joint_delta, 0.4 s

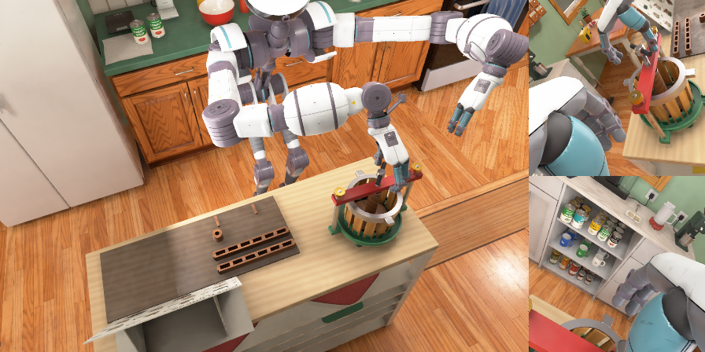R joints 129 20 -83 91 64 -89 71, 811 76 308, 0 0 -100, 100 -3 0, 86, tips 21 4 153, 34 111 155, 9 110 154. L joints 126 62 -73 86 111 -81 -29, 756 365 357, 0 0 -100, -55 84 0, 45, tips 22 -25 153, 34 -90 155, 9 -91 155. Torso joints 419. Base. Camera 1396 -500 1252, -60 18 -78, 36 93 -6

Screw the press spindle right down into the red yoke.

R456569554520620658114471t500517500i500485500m500485500 L499500500497501500497500t500500500m500500500 B500500500
